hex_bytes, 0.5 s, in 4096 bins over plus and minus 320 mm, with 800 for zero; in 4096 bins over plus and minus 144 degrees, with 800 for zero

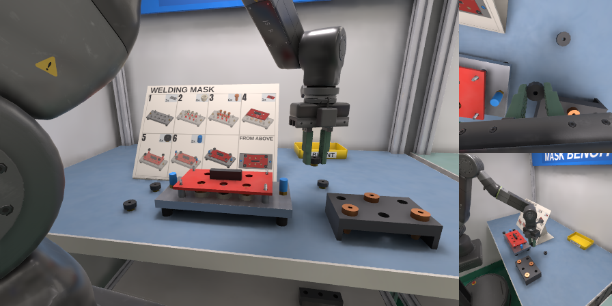R 186 160 501, 0 100 -1, 99 1 11, 25. Base. Camera 265, 0 28 96, 100 2 0

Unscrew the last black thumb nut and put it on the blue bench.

8208379F87FD801A35FFF800800800
